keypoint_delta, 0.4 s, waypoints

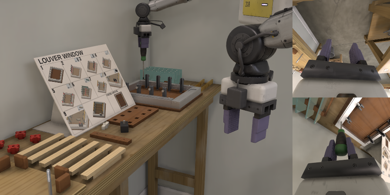R -15 223 1710, 0 100 -1, 34 -1 -94, 29. L 198 253 627, 0 100 -1, 66 0 -75, 52. Base. Camera 453, 0 28 96, 100 0 0

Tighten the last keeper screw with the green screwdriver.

R502504496507499496491501511 L500500499 B500500500
